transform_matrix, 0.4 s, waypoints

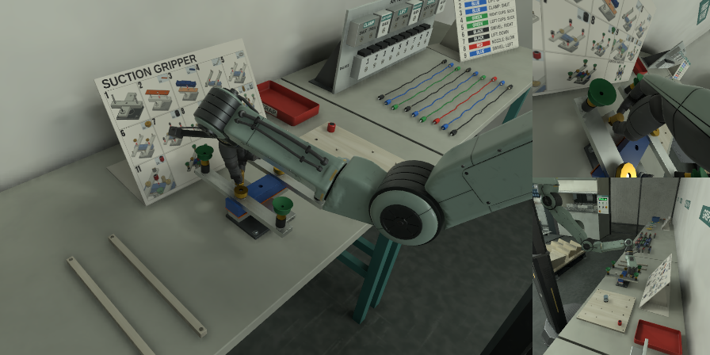R 360 -572 77, -10 2 -99, -56 -83 4, 6, tips 18 39 148, 22 73 150, 8 54 76, -13 52 67. Base. Camera 611 143 669, -32 -71 -62, -93 36 6
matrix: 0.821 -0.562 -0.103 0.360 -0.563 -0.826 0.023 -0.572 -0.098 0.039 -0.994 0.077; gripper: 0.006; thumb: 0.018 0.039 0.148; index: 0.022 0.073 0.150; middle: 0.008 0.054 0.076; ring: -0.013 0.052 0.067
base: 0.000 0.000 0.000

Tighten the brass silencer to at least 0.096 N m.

matrix: 0.608 -0.788 -0.099 0.361 -0.787 -0.614 0.063 -0.573 -0.110 0.039 -0.993 0.078; gripper: 0.008; thumb: 0.018 0.037 0.148; index: 0.022 0.074 0.150
base: 0.000 0.000 0.001
